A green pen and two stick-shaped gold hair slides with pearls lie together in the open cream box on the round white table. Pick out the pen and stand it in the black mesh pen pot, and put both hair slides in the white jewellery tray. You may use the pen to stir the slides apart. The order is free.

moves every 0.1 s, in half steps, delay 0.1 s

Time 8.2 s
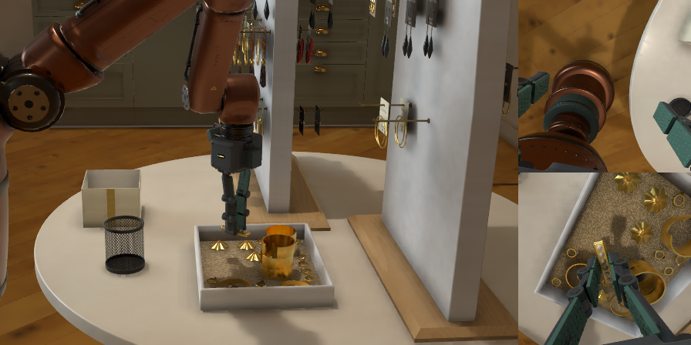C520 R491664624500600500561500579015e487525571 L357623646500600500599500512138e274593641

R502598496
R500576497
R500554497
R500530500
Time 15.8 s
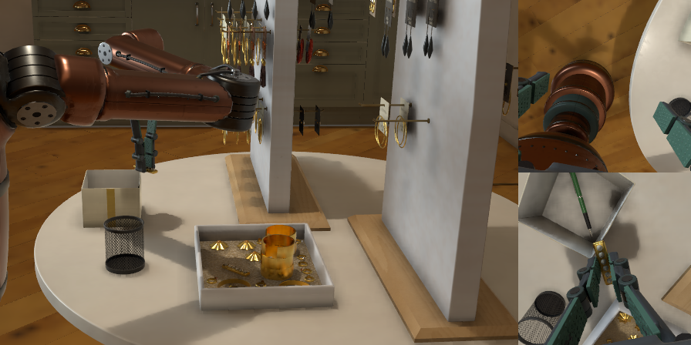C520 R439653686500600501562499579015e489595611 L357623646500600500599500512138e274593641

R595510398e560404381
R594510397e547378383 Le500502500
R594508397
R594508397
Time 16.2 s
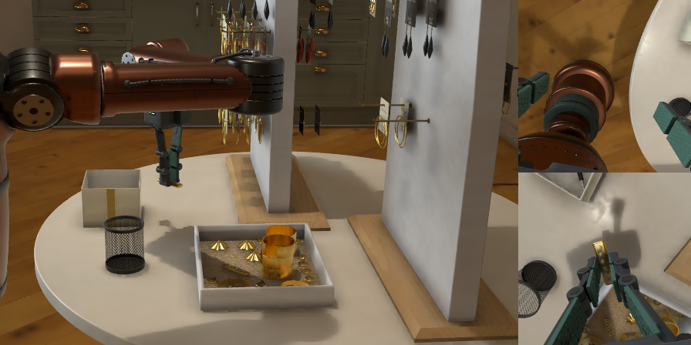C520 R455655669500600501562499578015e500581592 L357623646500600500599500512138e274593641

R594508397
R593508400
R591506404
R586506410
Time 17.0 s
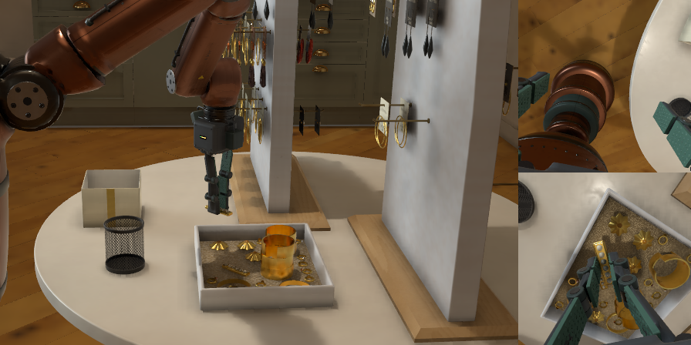C520 R482658639500600501562500579015e488529575 L357623646500600500599500512138e274593641

R505500494
hold
hold
hold
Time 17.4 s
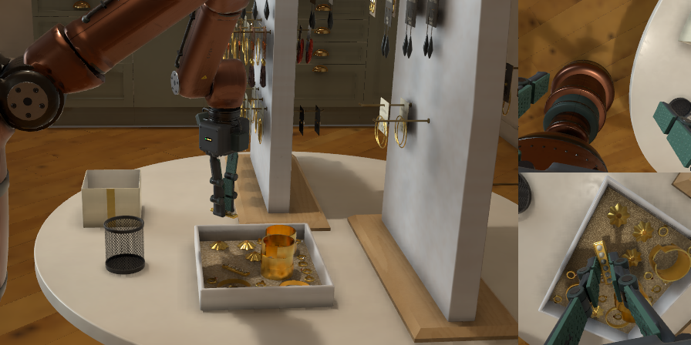C520 R484658637500600500562500579015e487527574 L357623646500600500599500512138e275593641

R497520500
R497546500
R500578500
R500596500
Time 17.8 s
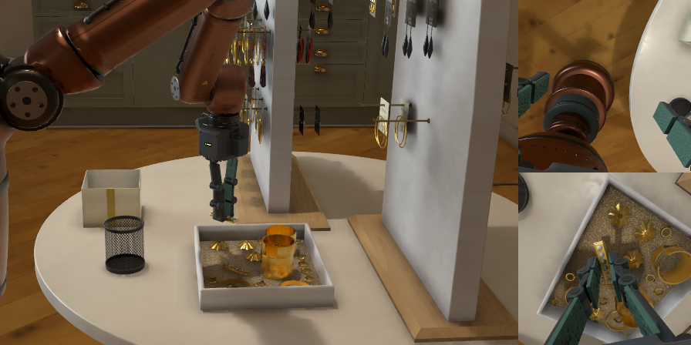C520 R484662637500600500562500579015e488529575 L357623646500600500599500512138e275593641

R500602500
R497598500
R497578500
R497556500
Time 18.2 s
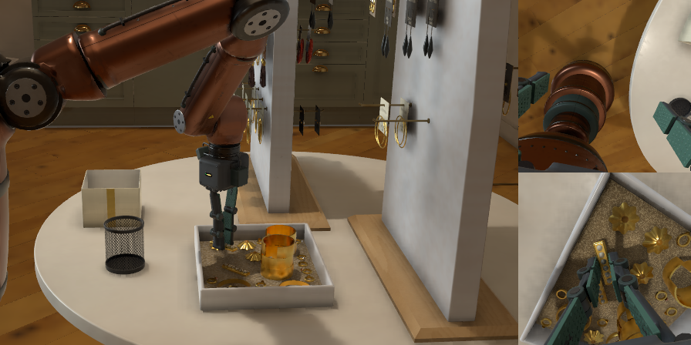C520 R484678637500600499562501579015e496545577 L357623646500600500599500512138e274593641

R500530500
R500512500500500500514
R500502500500500500509
R500500500
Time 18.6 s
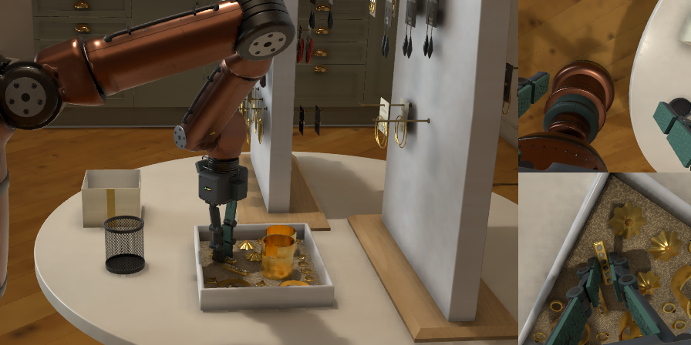C520 R484684637500600500562500579017e499553576 L357623646500600500599500512138e274593641

R500500500
hold
hold
R499478498
R499450498
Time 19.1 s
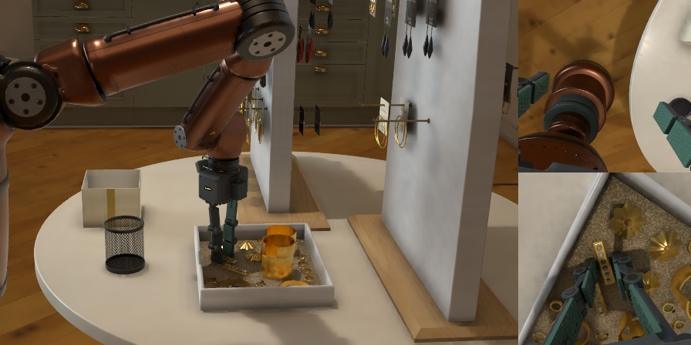C520 R484683637500600500562500579024e499553576 L357623646500600500599500512138e275593641

R500410500
R495382503
R483370517
R462376532
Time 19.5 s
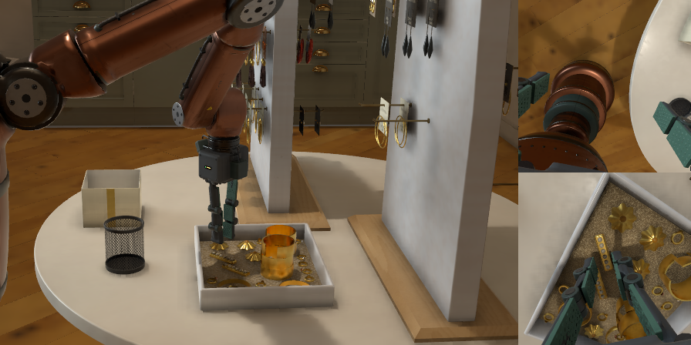C520 R484669637500600500562500579024e494540577 L357623646500600500599500512138e275593641

R434406556
R411442575
R403474584
R405492584e578696523
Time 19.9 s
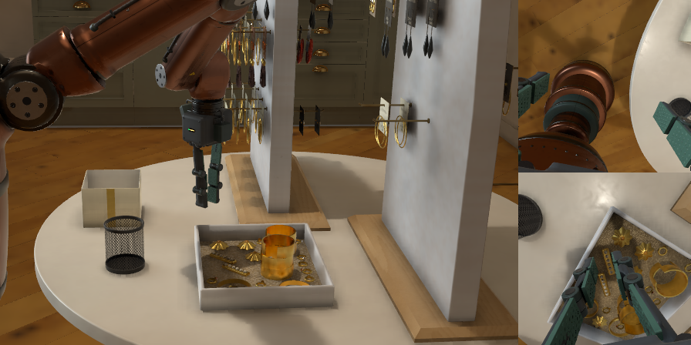C520 R473655647500600500562500579024e491533576 L356623646500600500599500512138e275593641

R405498587e564732545
R400500593e533734575 Le500502500
R390502600
R384504602
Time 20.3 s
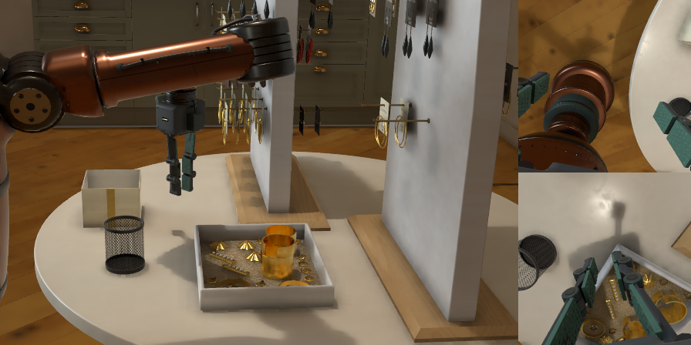C520 R458654660500600500562501578024e501566582 L357623646500600500599500511138e275593641

R383504601
R384502599502500499500
R386500595
R391502592
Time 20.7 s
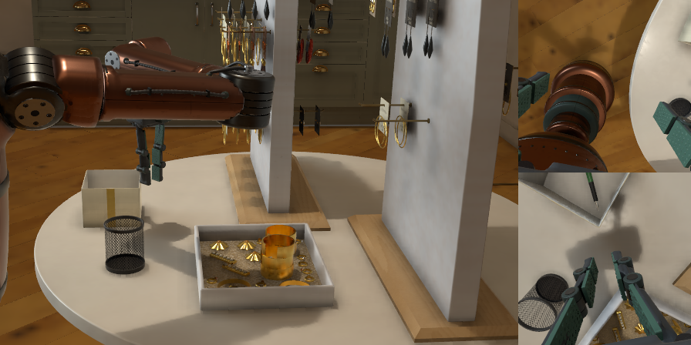C520 R440655677500600499562501578024e494592603 L357623646500600500599500512138e275593641

R405502580
R425500563
R451500542
R473500521
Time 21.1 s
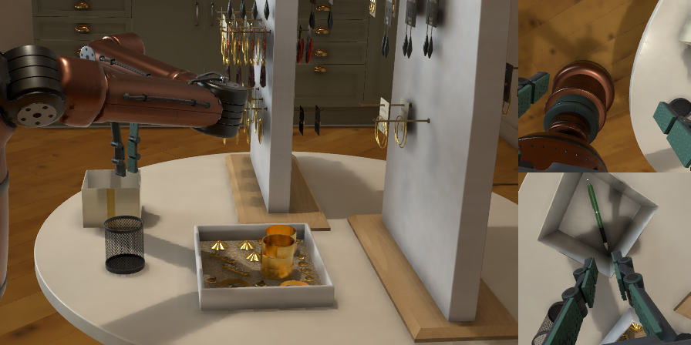C520 R425655690500600499562501579024e481601620 L357623646500600500599500512138e275593641

hold
hold
hold
R500502500
R500516500500502500500
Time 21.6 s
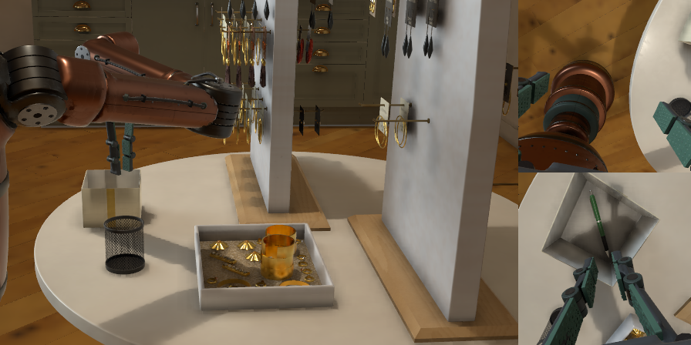C520 R423655692500600500562500578024e478602623 L357623646500600500599500512138e275594641

R502536499
R500564497
R500586497
R499598498
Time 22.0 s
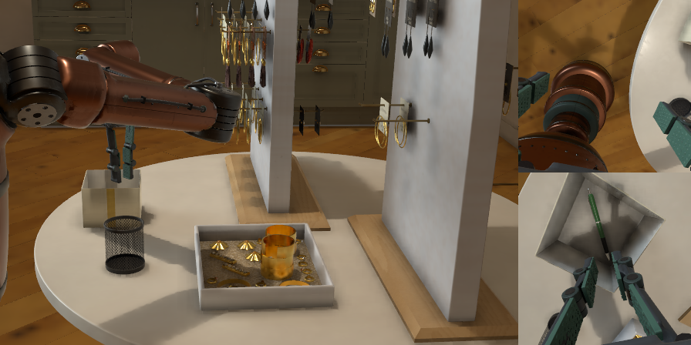C520 R423662692500600499563500578024e478604622 L357623646500600500599500512138e275594641

R499602498
R499592498
R500578500
R499556498
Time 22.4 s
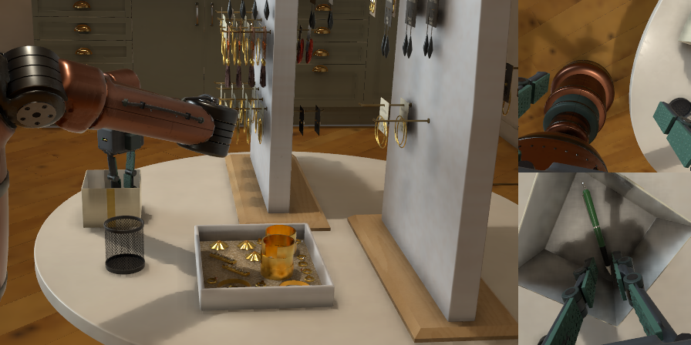C520 R423678692500600499563501578024e477612620 L357623646500600500599500512138e275594641

R499540498
R500522500
hold
hold
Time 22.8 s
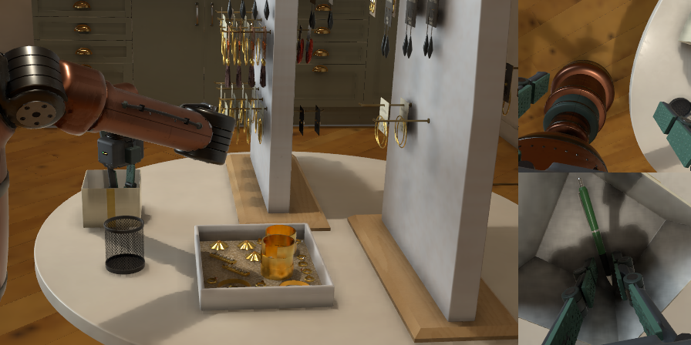C520 R423684691500600499563500578024e476615620 L357623646500600500599500512138e275594641

R500500500500500500490
R500500500500500500490
R500500500500500500490
R499500498500500500481
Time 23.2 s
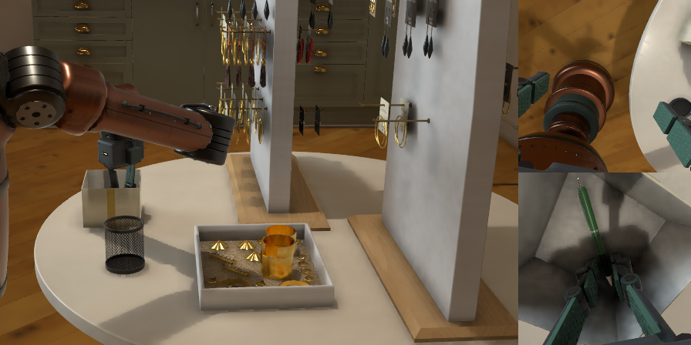C520 R423685692500600500563500578016e476615619 L357623646500600500599500512138e275594641

hold
hold
hold
hold
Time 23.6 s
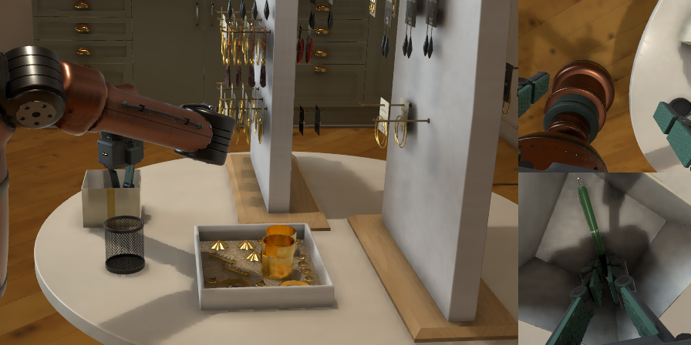C520 R423685691500600500563500578009e476615619 L357623646500600500599500512138e275594641

hold
hold
R500478500
R500452500
R500414500
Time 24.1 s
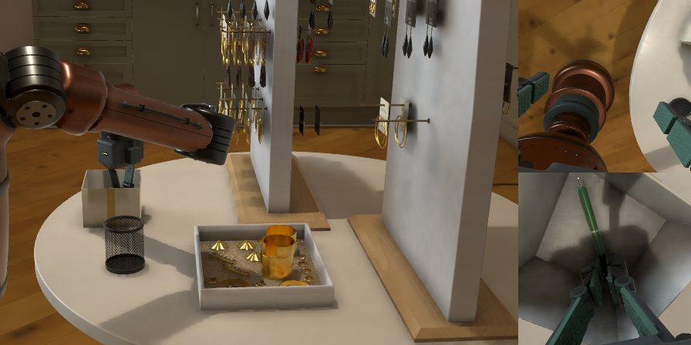C520 R423683691500600500563500578008e476615619 L357623646500600500599500512138e275594641

R499386498
R500366500500502500500
R501362494497502500500e511430519
R504370478488508496500e510408525
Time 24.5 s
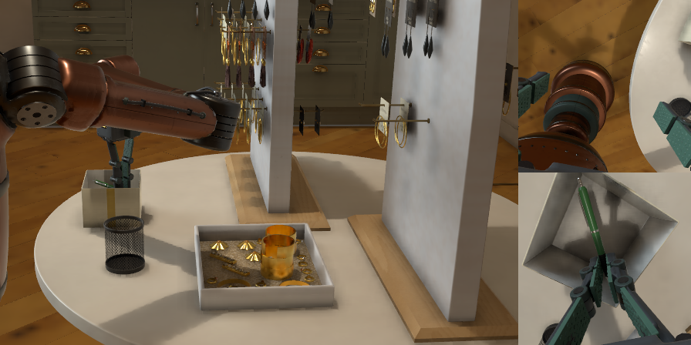C520 R423665691500600500563500578008e478608621 L357623646500600500599500512138e275593641

R505386459477514492500e505386531
R510416441466522487500e499392530
R511442433462524485500e495412523
R512464427460526485500e493436517
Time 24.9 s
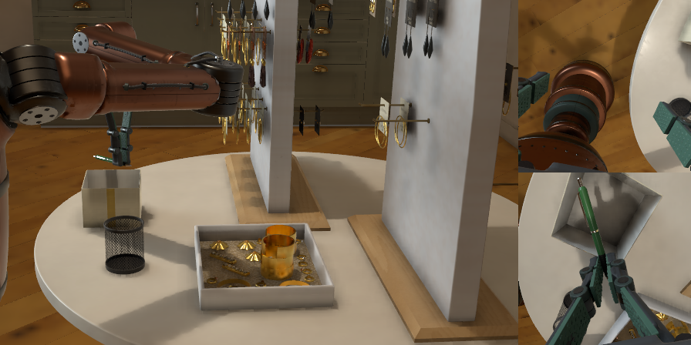C520 R424648685505599489569505572008e479592625 L357623646500600500599500512138e275594641

R514476426460526485500e490446517
R514482426461528483500e490452514
R512484427461528483500e489454515
R512484427461528483500e489458513
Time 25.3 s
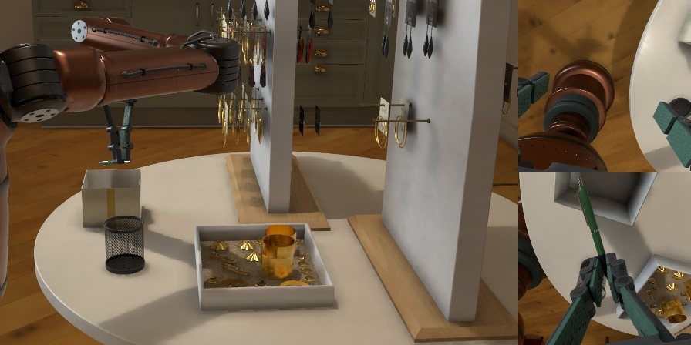C520 R426644673510594467580513559008e478582627 L357623646500600500599500512138e275594641

R512484427460526485500e491460509
R512484427460526485500e490466510
R511484429461526483500e490468510
R511484429461526483500e495470503 L499500498
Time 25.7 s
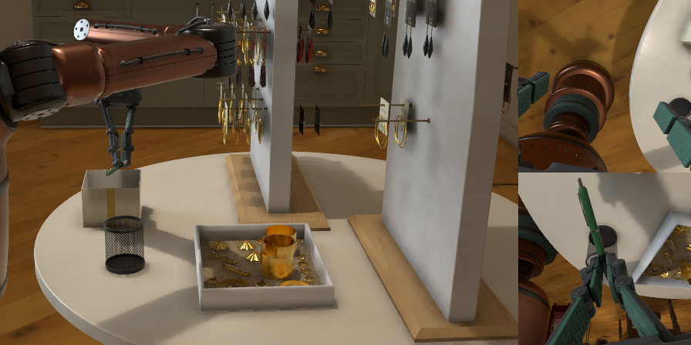C520 R428642661511583445589517543008e477576629 L357623646500600500599500512138e275593641

R511484429461526483500e493470505
R512484427461528483500e497466500
R511484426461528483500e497470500
R511484429461526483500e497472500
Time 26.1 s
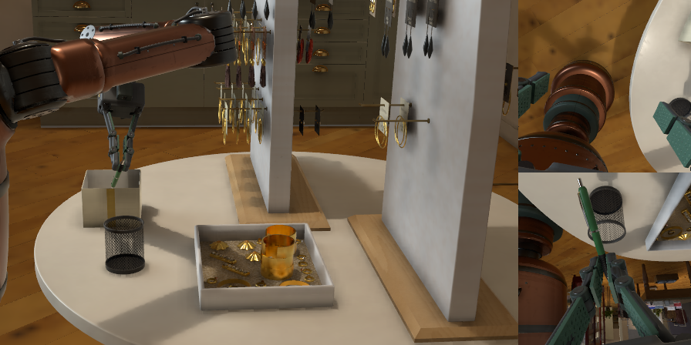C520 R430639650509568427595515526008e476571629 L357623646500600500599500512138e275594641

R509484430461526483500e499478498
R511484429461526483500e502490496
R511484429461526483500e512496486
R510484431462526485500
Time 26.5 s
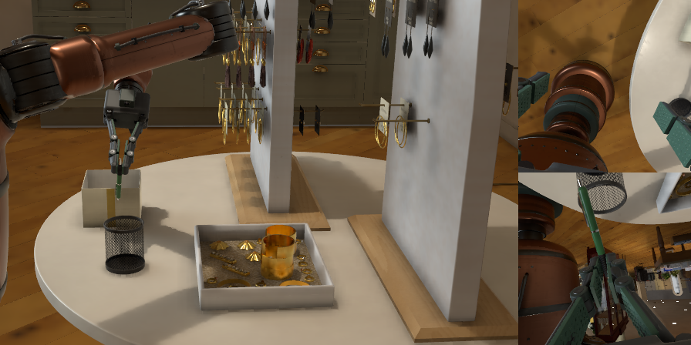C520 R431637638502550414599510508008e476567629 L356623646500600500599500512138e275594641

R508484435465526485500
R508488445469522488500
R505490459477516492500e509496491
R503494476487510495500e504496495
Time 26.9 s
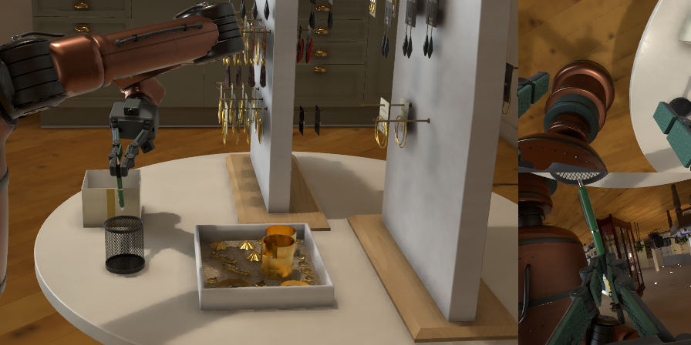C520 R433635628493533406600502493008e479567626 L357623646500600500599500511138e274593640

R501496487493504497500
R499496496
hold
hold
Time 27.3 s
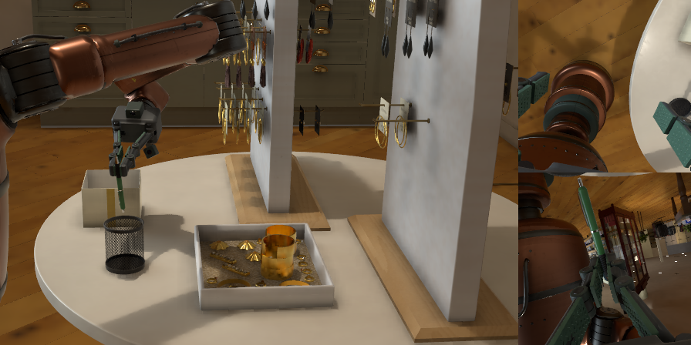C520 R433634626491529405600500491008e479567625 L357623646500600500599500512138e275593641

hold
R500520500
R500540503
R501566504
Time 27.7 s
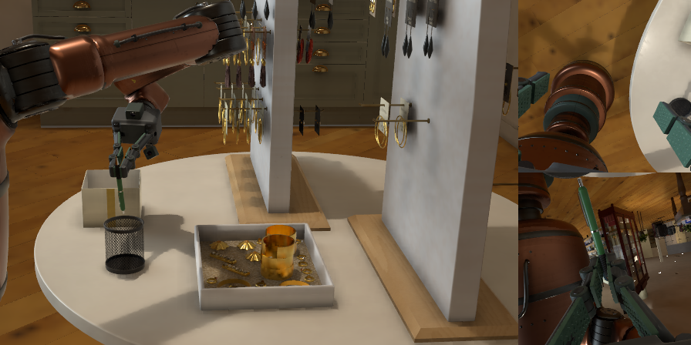C520 R433635626491529405600500491008e479567626 L356623646500600500599500512138e275594641

R501582509
R501590509
R501594509
R500588507
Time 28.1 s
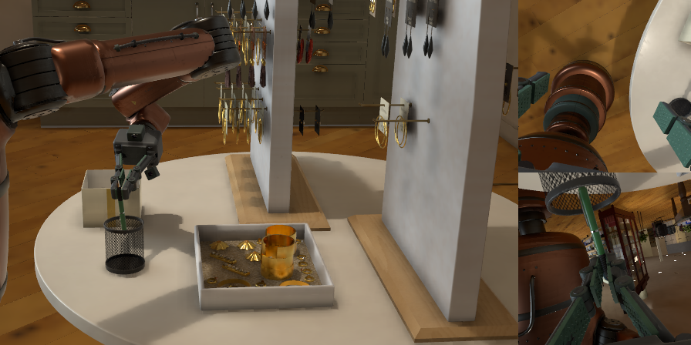C520 R433648627491528404600500490008e477575629 L357623646500600500599500512138e275594641

R500578507
R499560506
R500542503e487518509
R500524500
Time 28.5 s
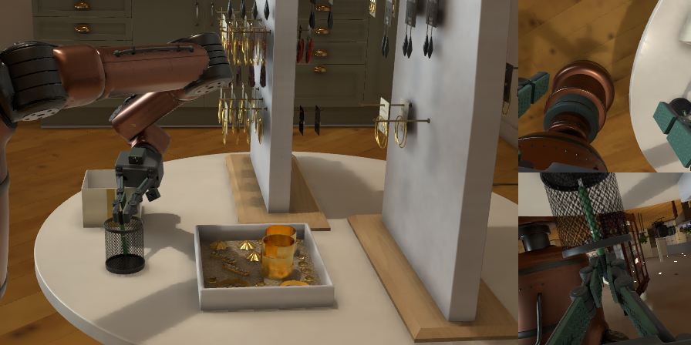C520 R434661629491528404600500490008e473583632 L357623646500600500599500512138e275594641

R500510500
hold
hold
hold
R500498500500500500515
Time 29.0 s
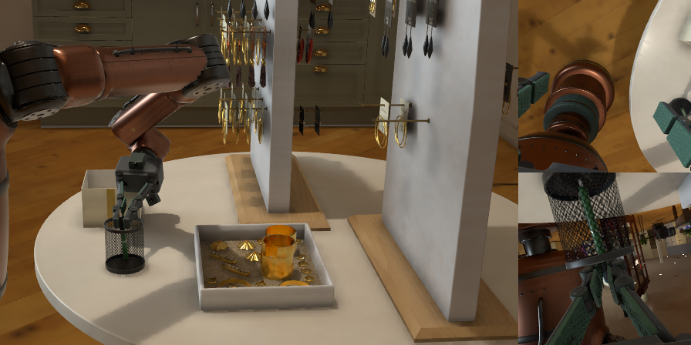C520 R434663629491529405600500491008e472585633 L357623646500600500599500512138e275594641

R500498500500500500511
hold
hold
R499500498
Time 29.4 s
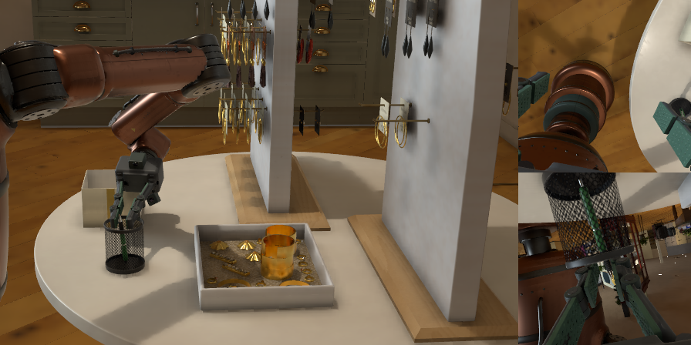C520 R434663629491529405600500491020e472584633 L357623646500600500599500512138e275594641

hold
R499490498
R499474498
R499446498
R499418496
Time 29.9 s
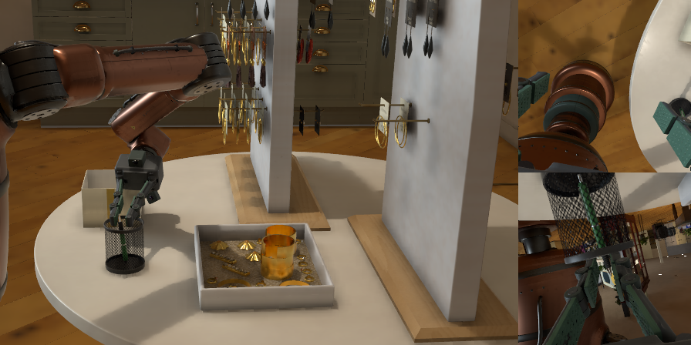C520 R433661629491529405600500491020e472584633 L357623646500600500599500512138e275594641

R500394493500500500525
R499378491
R499384491e525430470
R500402493e512434479 Le500502500
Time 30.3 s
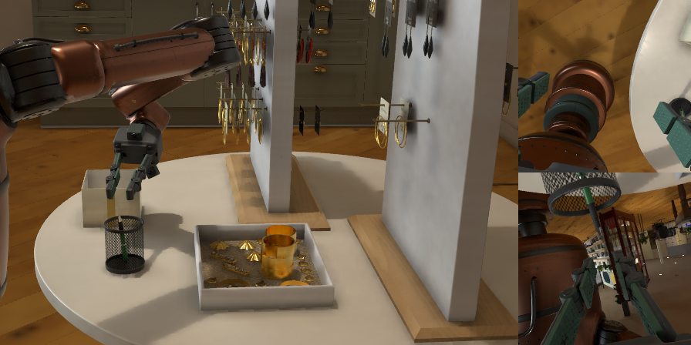C520 R433644628491529405600500491032e477574629 L357623646500600500599500512138e275594641

R499432496e505450489
R499462498e499468498
Re500488500
hold
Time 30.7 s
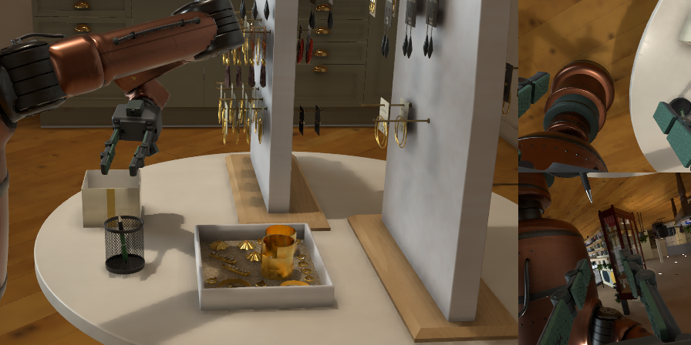C520 R433633627491529405600500491045e478565626 L356623646500600500599500512138e275594641

hold
hold
hold
hold
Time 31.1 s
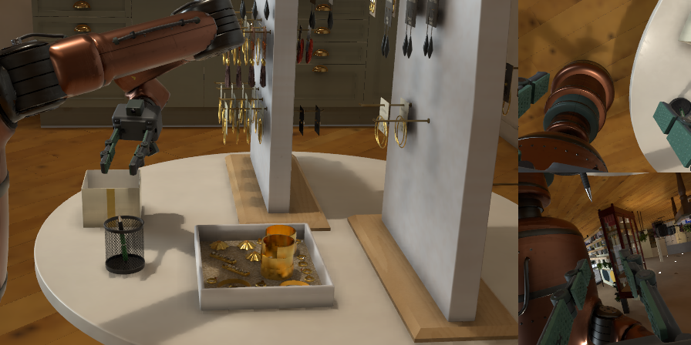C520 R433633627491529405600500491045e478565626 L357623646500600500599500512138e275594641

hold
hold
hold
hold
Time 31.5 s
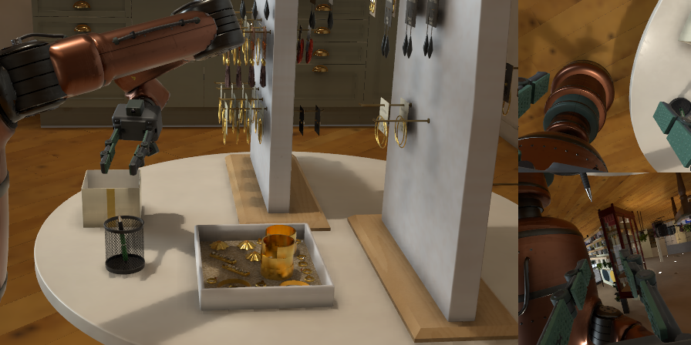C520 R433633627491529405600500491045e478565626 L357623646500600500599500512138e275594641

done
